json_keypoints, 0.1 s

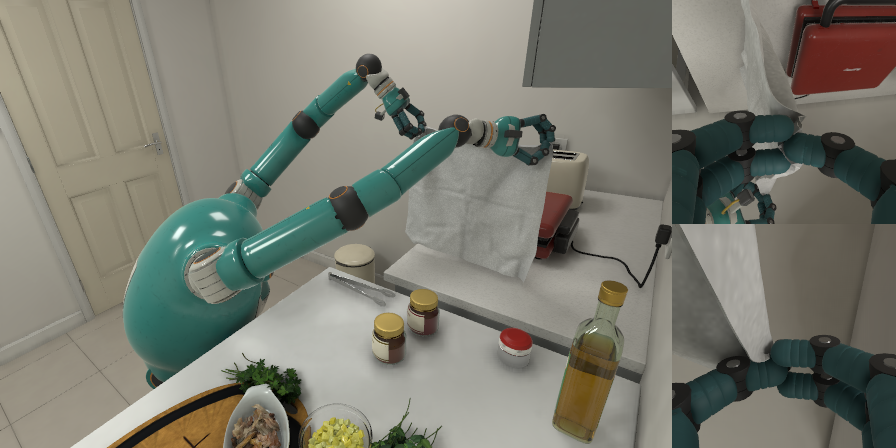R 872 -156 385, 98 0 -18, 17 33 93, 0, tips 0 -7 129, 12 1 130, -12 3 131. L 641 78 375, 58 -27 -77, 64 74 22, 0, tips 0 9 129, 12 -3 130, -12 -3 130. Camera 304 -969 614, 6 90 -43, 99 -10 -7
{"right": {"points": [753.7, -155.8, 406.2, 870.0, -159.5, 375.4, 873.4, -152.9, 394.0], "thumb": [0.0, -6.9, 129.0], "index": [11.5, 0.9, 129.7], "middle": [-11.5, 2.8, 130.6]}, "left": {"points": [571.6, 110.5, 467.8, 647.1, 85.4, 377.4, 634.4, 70.6, 373.1], "thumb": [0.0, 8.6, 128.8], "index": [11.5, -2.7, 130.3], "middle": [-11.5, -2.6, 130.4]}}

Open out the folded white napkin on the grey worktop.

{"right": {"points": [750.1, -168.7, 392.1, 864.6, -175.8, 355.4, 869.1, -169.0, 373.7], "thumb": [0.0, -0.8, 124.9], "index": [11.5, -2.9, 127.3], "middle": [-11.5, -3.0, 127.2]}, "left": {"points": [572.4, 99.1, 443.9, 639.9, 73.6, 347.5, 626.7, 59.0, 344.2], "thumb": [0.0, 1.6, 124.6], "index": [11.5, 3.1, 127.0], "middle": [-11.5, 2.5, 127.6]}}
